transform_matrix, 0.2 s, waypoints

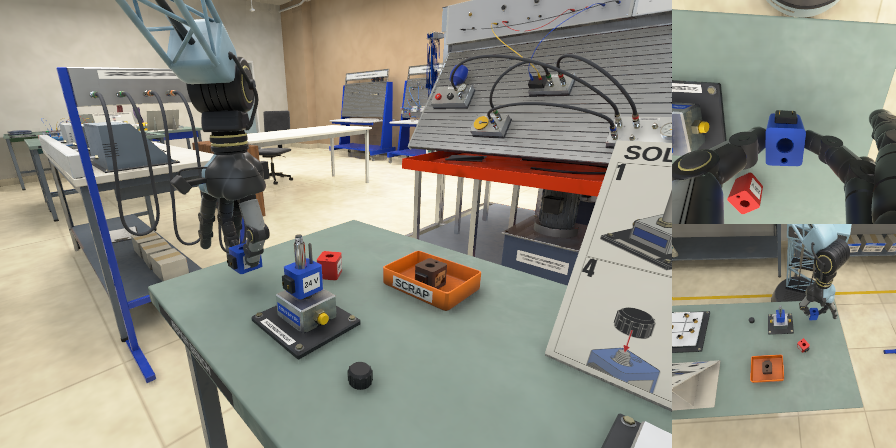R 633 147 882, 0 0 -100, -34 94 0, 33, tips 0 -28 176, 30 100 175, 0 28 178, -30 99 175. Camera 574 -483 1135, 34 88 -33, 93 -37 -4
matrix: -0.942 -0.336 0.000 0.633 -0.336 0.942 0.000 0.147 0.000 0.000 -1.000 0.882; gripper: 0.033; thumb: 0.000 -0.028 0.176; index: 0.030 0.100 0.175; middle: 0.000 0.028 0.178; ring: -0.030 0.099 0.175

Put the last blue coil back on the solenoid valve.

matrix: -0.942 -0.335 -0.002 0.634 -0.335 0.942 0.000 0.147 0.002 0.001 -1.000 0.921; gripper: 0.018; thumb: 0.000 0.003 0.162; index: 0.030 0.099 0.175; middle: 0.000 -0.019 0.154
